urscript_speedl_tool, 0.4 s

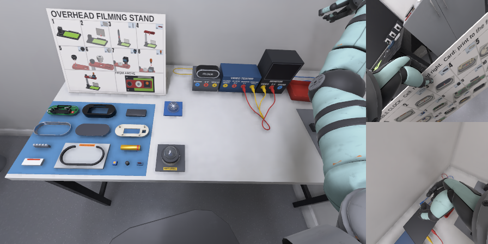R 466 216 588, -49 70 52, 87 37 33, 12, tips 14 22 90, 15 56 91, 5 37 63. L -560 551 -431, 1 100 0, 97 -1 24, 0, tips 12 -38 104, 17 -47 105, 2 -47 105. Base. Head -14 46. Camera 1318, 4 82 57, 100 -4 0

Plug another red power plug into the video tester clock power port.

speedl(in_tool([0.001, -0.002, 0.001, 0.00, 0.00, 0.00]), a=5) # right
rq_move(218) # right
set_thumb([0.000, 0.000, 0.000]) # right
set_index([0.000, 0.000, 0.000]) # right
set_middle([0.000, 0.000, 0.000]) # right
speedl(in_tool([0.000, -0.001, 0.002, 0.00, 0.00, 0.00]), a=5) # left
rq_move(255) # left
set_thumb([0.000, 0.000, 0.000]) # left
set_index([0.000, 0.000, 0.000]) # left
set_middle([0.000, 0.000, 0.000]) # left
set_base([-0.017, -0.260, 0.000])
set_head([0.00, 0.00])
